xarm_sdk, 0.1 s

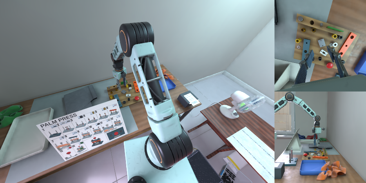R 574 134 123, -1 0 -100, 65 -76 0, 57. Base. Camera -5 119 736, 62 -13 -78, -21 -98 0
arm.set_servo_cartesian([573.9, 133.6, 122.9, -179.8, 0.2, 40.8])
arm.set_gripper_position(352)
base.move(0.0, 0.0, 0.0)

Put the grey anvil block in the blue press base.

arm.set_servo_cartesian([574.5, 133.5, 108.5, -180.2, 0.0, 43.8])
arm.set_gripper_position(344)
